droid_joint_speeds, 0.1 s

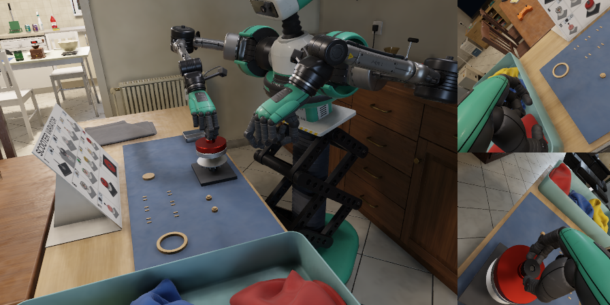R joints 118 44 -105 119 103 -45 -7, 425 3 156, 0 0 -100, 22 98 0, 23, tips 13 29 123, 24 67 125, 6 67 124, -10 40 63, -21 40 57. L joints 106 91 -75 108 98 -71 -2, 489 398 260, 0 0 -100, -94 34 0, 20, tips 17 -22 106, 17 -71 108, 6 -44 74, -10 -40 66, -21 -39 59. Torso joints 179. Base. Camera 913 922 572, -47 -78 -43, -84 54 -6

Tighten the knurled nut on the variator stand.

[0.52, -0.17, -0.41, 0.42, -1.34, -0.08, 2.68, 0.93, 0.000, 0.000, 0.000, 0.000, -0.016, -0.005, 0.003, -0.013, -0.002, 0.000, 0.000, -0.013, 0.000, 0.000, 0.000, 0.01, -0.01, 0.01, 0.00, 0.00, -0.02, 0.01, 0.79, 0.000, 0.000, 0.000, 0.000, 0.000, 0.000, 0.000, 0.000, 0.000, 0.000, 0.000, 0.000, 0.000, 0.000, 0.000, -0.004, 0.000, 0.000, 0.00]
